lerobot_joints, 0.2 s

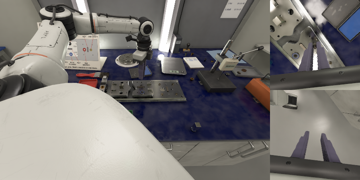R joints 125 59 -109 126 -69 89 -28, 349 -236 180, 0 0 -100, 100 2 0, 35. L joints 110 68 -117 91 97 -82 136, 464 436 79, 0 0 -100, 91 42 0, 11. Torso joints 373. Base. Head 52 46. Camera 120 63 484, 43 55 -72, 78 -62 0
{"right_j1.pos": 125.0, "right_j2.pos": 59.0, "right_j3.pos": -108.8, "right_j4.pos": 125.5, "right_j5.pos": -69.0, "right_j6.pos": 89.4, "right_j7.pos": -27.8, "right_grip.pos": 27, "left_j1.pos": 110.2, "left_j2.pos": 67.9, "left_j3.pos": -116.5, "left_j4.pos": 90.8, "left_j5.pos": 97.3, "left_j6.pos": -82.4, "left_j7.pos": 135.7, "left_grip.pos": 8, "t1.pos": 373.3, "forward.pos": 0.0, "left.pos": 0.0, "turn_left.pos": 0.0, "pan.pos": 51.7, "tilt.pos": 45.8}

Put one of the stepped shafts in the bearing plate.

{"right_j1.pos": 125.0, "right_j2.pos": 58.9, "right_j3.pos": -108.8, "right_j4.pos": 125.5, "right_j5.pos": -69.1, "right_j6.pos": 89.4, "right_j7.pos": -27.8, "right_grip.pos": 27, "left_j1.pos": 109.6, "left_j2.pos": 67.7, "left_j3.pos": -116.6, "left_j4.pos": 90.5, "left_j5.pos": 97.3, "left_j6.pos": -81.9, "left_j7.pos": 135.6, "left_grip.pos": 6, "t1.pos": 373.3, "forward.pos": 0.0, "left.pos": 0.0, "turn_left.pos": 0.0, "pan.pos": 51.6, "tilt.pos": 45.8}
